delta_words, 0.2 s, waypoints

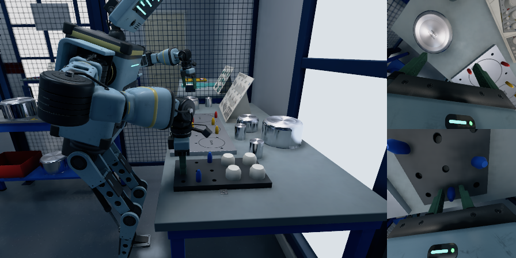R -41 370 629, 1 100 0, 4 0 -100, 35. L -29 218 1482, 13 99 11, 61 0 -79, 110. Base. Camera 406, 0 34 94, 100 1 0

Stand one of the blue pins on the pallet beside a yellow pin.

R right 0 tipaway 0 close 35 L right 0
